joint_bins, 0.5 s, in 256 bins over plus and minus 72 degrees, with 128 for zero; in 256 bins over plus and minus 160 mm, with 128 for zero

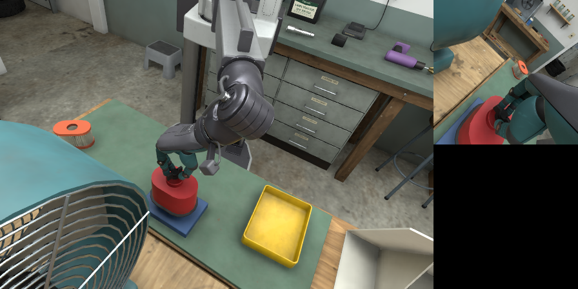R joints -17 91 286 -34 -106 110, 781 113 159, 0 0 -100, -14 -99 0, 15, tips 15 31 122, 24 63 122, 6 60 123, -8 31 78, -18 32 70. Torso joints 706. Camera 1111 240 610, -70 -10 -71, -28 95 13

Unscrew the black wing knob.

128 128 128 128 128 128 0 129 138 124 127 124 127 128 122 126 128 127 125 129 127 124 128
